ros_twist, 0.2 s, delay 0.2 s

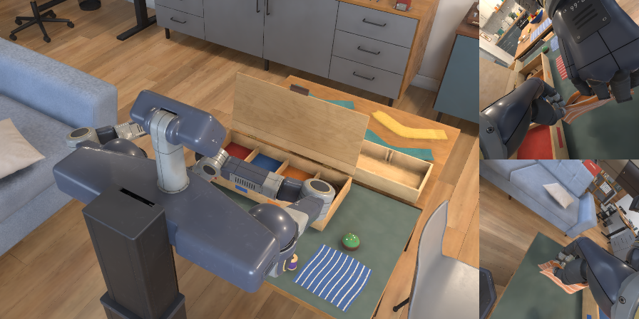R 303 207 110, -1 1 -100, 11 99 1, 1, tips 15 40 124, 21 55 125, 4 56 125, -12 51 122, -27 53 109. L 428 207 112, 0 -1 -100, -9 100 -1, 1, tips 15 -39 124, 21 -54 126, 4 -55 126, -12 -50 122, -28 -51 109. Base. Camera -506 -506 1207, 64 40 -66, 53 -85 0

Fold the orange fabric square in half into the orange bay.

right_twist: {linear: {x: 0.024, y: -0.024, z: 0.057}, angular: {x: -0.03, y: -0.02, z: 0.00}}
right_gripper: {position: 0.001}
right_thumb: {thumb_x: 0.000, thumb_y: 0.000, thumb_z: 0.000}
right_index: {index_x: 0.000, index_y: 0.000, index_z: 0.000}
right_middle: {middle_x: 0.000, middle_y: 0.000, middle_z: 0.000}
right_ring: {ring_x: 0.000, ring_y: 0.000, ring_z: 0.000}
right_little: {little_x: 0.000, little_y: -0.005, little_z: 0.000}
left_twist: {linear: {x: 0.030, y: -0.022, z: 0.054}, angular: {x: -0.05, y: -0.04, z: 0.04}}
left_gripper: {position: 0.000}
left_thumb: {thumb_x: 0.000, thumb_y: 0.000, thumb_z: 0.000}
left_index: {index_x: 0.000, index_y: 0.000, index_z: 0.000}
left_middle: {middle_x: 0.000, middle_y: 0.000, middle_z: 0.000}
left_ring: {ring_x: 0.000, ring_y: 0.000, ring_z: 0.000}
left_little: {little_x: 0.000, little_y: 0.000, little_z: 0.000}
cmd_vel: {linear: {x: 0.000, y: 0.000}, angular: {z: 0.00}}
